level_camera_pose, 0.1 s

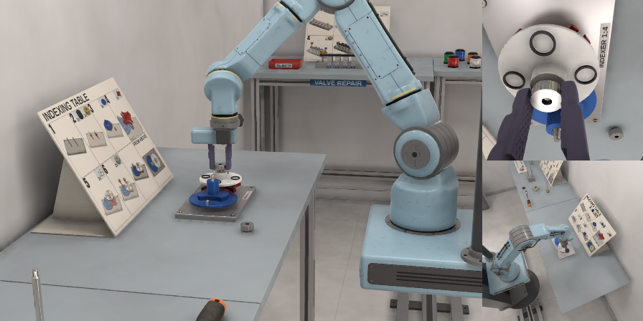R -46 499 1699, 0 100 0, 100 0 -10, 26. Base. Camera 1387, -1 28 96, 100 2 0
R489625675500600500600500490026 B500500500

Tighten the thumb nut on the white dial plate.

R488625673500600500584500445000
